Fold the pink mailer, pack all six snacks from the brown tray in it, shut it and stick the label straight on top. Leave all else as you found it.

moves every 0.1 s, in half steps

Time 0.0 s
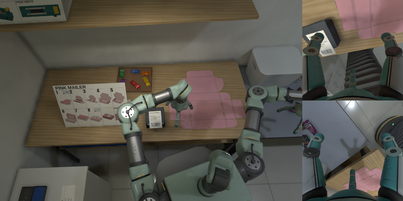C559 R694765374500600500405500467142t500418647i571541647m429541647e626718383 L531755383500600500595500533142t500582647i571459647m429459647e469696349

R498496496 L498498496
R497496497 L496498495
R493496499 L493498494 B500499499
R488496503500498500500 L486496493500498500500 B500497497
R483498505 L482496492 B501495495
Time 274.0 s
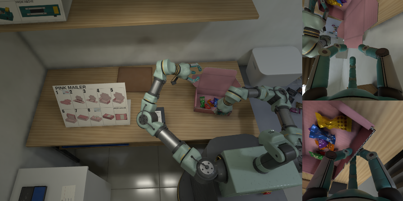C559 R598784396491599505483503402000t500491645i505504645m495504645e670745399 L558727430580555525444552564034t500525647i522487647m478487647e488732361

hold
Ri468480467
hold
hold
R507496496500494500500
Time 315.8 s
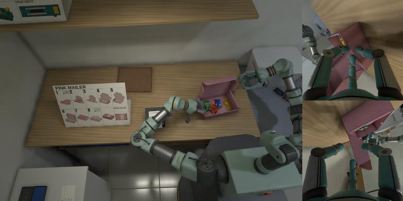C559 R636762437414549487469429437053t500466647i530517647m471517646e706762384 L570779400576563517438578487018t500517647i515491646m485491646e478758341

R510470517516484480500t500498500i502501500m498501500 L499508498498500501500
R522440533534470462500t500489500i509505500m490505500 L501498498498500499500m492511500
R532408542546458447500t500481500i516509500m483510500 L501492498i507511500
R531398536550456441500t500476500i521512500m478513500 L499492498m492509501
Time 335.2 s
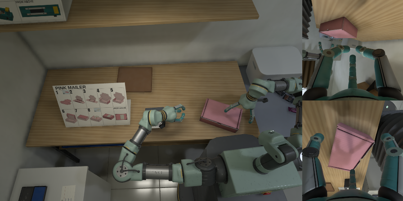C559 R623761388496600499452497412142t500418646i571541647m429541647e693719394 L533755383573553544432551552019t500518646i515492646m484491646e462732293

R563478526507486491500 L392486455563518514500
R556474524507488491500 L392494455561518513500
R550470522506490493500 L390500455559518512500
R537474515505492495500 L389504452561520513500
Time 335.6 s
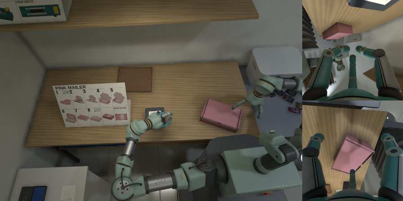C559 R633757392500600502459502409142t500418646i571541647m429541647e701714389 L515754376574542553435524572019t500518646i515492647m484491646e465722275

R523484508 L386506449565522514500
L380510445570522516500
L373514443575524515500
L375528448575522515500
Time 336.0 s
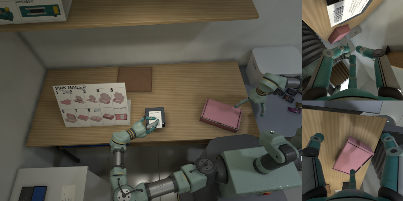C559 R635755393501600503461504408142t500418646i571541647m429541647e703712388 L495755367578527556444489582019t500518646i515492647m484491646e467724267

L404562465568522515500
L444596484558518514500
L489610503545514511500
L516600511531510509500
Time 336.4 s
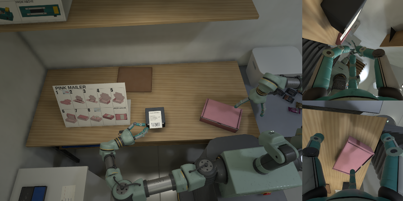C559 R635755393501600504461504408142t500418646i571541647m429541647e703712388 L482768363583513555455457578019t500518646i515492647m484491646e465731274

L523564508517506505500
hold
hold
hold
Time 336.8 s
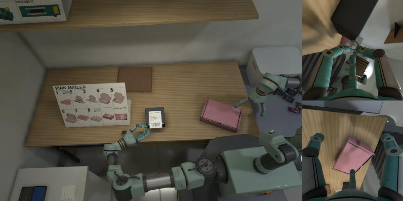C559 R635755393501600504461504408142t500418646i571541647m429541647e703712388 L485776364584510554457450576019t500518646i515492647m484491646e464733279

hold
hold
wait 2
R501498496 L502494499
hold
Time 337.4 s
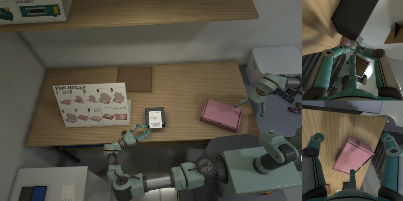C559 R635755393501600504461504408142t500418646i571541647m429541647e703712388 L485776364584510554458450576019t500518646i515492647m484491646e464733279

hold
hold
L505500504t500502500i502499500m499499500
L510502509t500509500i509495500m492495500
L518504516500498500500i508495500
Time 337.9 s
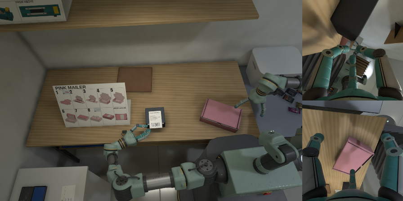C559 R635755393501600504461504408142t500418646i571541647m429541647e703712388 L485776365584510554458450576024t500521647i517490647m483490646e464733280

L526502518
L532502517
L534500518
L534500518500498500500
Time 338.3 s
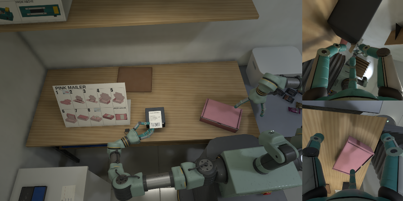C559 R635755393501600504461504408142t500418646i571541647m429541647e703712388 L490777368583510554457450575037t500527646i523487647m477487646e464733281

L532500517
L524500511
hold
hold
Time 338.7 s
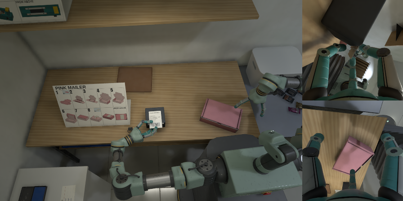C559 R635755393501600504461504408142t500418646i571541647m429541647e703712388 L494777371583510555456451575037t500527646i523487647m476487646e463734281

hold
L504496499501498502500t500496500i496502500m503502500
Lt500495500i496503500
Lt500495500i496503500m503502500
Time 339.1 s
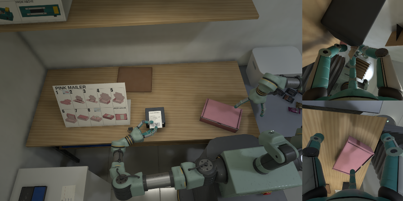C559 R635755393501600504461504408142t500418646i571541647m429541647e703712388 L494777371582511556456450575031t500523646i520489647m479488646e463733281

Lt500495500i496503500m504502500
Lt500495500i495502500
Lt500495500i495502500m504502500
Lt500495500i495503500m504502500
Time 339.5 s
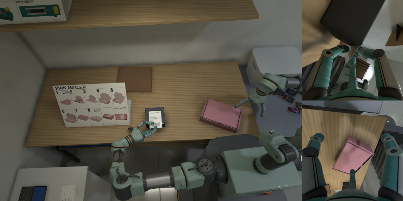C559 R635755393501600504461504408142t500418646i571541647m429541647e703712388 L494777371582511556456450574020t500517646i515491647m483490646e463733281

Lt500495500i495503500
Lt500495500i495503500m504502500
Lt500495500i495503500m504502500
Lt500495500i495503500
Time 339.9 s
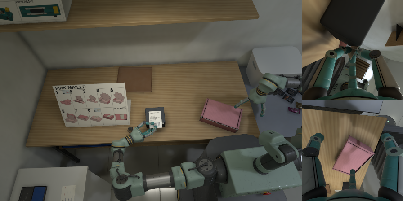C559 R635755393501600504461504408142t500418646i571541647m429541647e703712388 L494777371582511556456450574009t500512647i509495647m487492646e463733281

Lt500494499i495503499m504502500
Lt500494499i495503499m504502500
Lt500498499i499501499m504502500
Lt500497499i498501499m500501500
Lt500486492i484509489m514508491
